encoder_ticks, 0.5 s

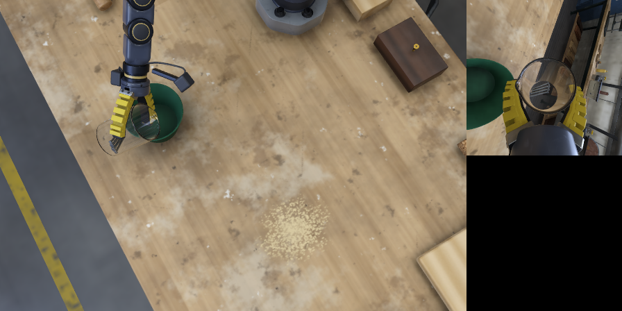R joints 30 12 36 30 -33 -1 47, 420 -214 166, 78 8 -62, 62 -27 74, 66. Camera 639 35 1021, -24 -7 -97, -26 97 0
2394,2187,2463,2391,1672,2039,2578,66

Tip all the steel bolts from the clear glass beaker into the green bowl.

2516,2214,2333,2388,1010,1968,3290,56
